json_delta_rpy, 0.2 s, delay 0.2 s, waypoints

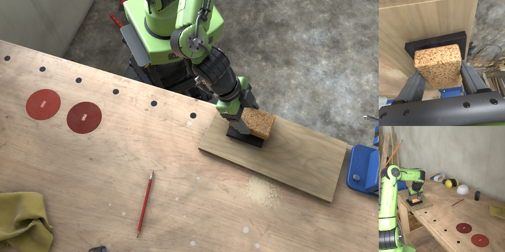R 493 29 67, 40 35 -85, -66 75 0, 65. Camera 746 -273 923, -33 17 -93, 44 90 0

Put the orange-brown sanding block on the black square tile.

{"arm": {"position": {"x": -2.1, "y": 1.8, "z": -3.2}, "rotation": {"roll": -0.1, "pitch": 0.0, "yaw": -0.7}, "grip": 0.53}}
